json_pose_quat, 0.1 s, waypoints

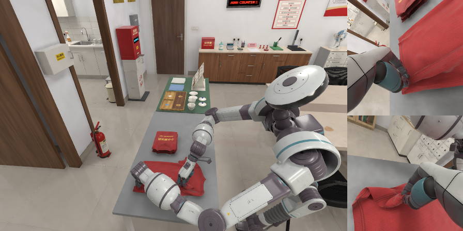R 593 78 56, 5 6 -100, 65 76 8, 0, tips 15 52 151, 26 66 153, 6 71 155. L 895 111 43, 20 18 -96, -30 95 12, 0, tips 21 -53 152, 29 -70 154, 6 -65 153. Base. Camera 544 809 1075, 13 -82 -55, -99 -14 -2
{"right": {"position": [0.593, 0.078, 0.056], "rotation": [0.013, 0.348, 0.937, 0.037], "gripper": 0.000, "thumb": [0.015, 0.052, 0.151], "index": [0.026, 0.066, 0.153], "middle": [0.006, 0.071, 0.155]}, "left": {"position": [0.895, 0.111, 0.043], "rotation": [0.112, -0.145, 0.980, 0.076], "gripper": 0.000, "thumb": [0.021, -0.053, 0.152], "index": [0.029, -0.070, 0.154], "middle": [0.006, -0.065, 0.153]}, "base": [0.000, 0.000, 0.000]}

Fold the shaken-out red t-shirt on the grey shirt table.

{"right": {"position": [0.592, 0.072, 0.046], "rotation": [0.013, 0.352, 0.935, 0.037], "thumb": [0.025, 0.080, 0.138], "index": [0.029, 0.047, 0.145], "middle": [0.007, 0.058, 0.149]}, "left": {"position": [0.895, 0.106, 0.039], "rotation": [0.109, -0.143, 0.980, 0.086], "thumb": [0.023, -0.064, 0.148], "index": [0.029, -0.061, 0.151], "middle": [0.006, -0.064, 0.153]}}
